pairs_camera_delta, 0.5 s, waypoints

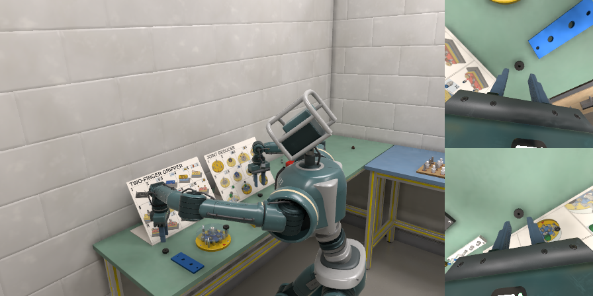R 204 196 1882, 7 95 31, -92 18 -35, 34. L -242 367 1436, 6 95 31, -4 31 -95, 42. Base. Camera 861, -6 -95 -31

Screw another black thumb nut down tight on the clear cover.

R: position x=+3 y=+34 z=+12 rotation rx=+0.1 ry=+0.1 rz=+0.0 | L: position x=+0 y=+38 z=+11 grip=-7 | base forward=+0 left=+0 turn_left=+0.0
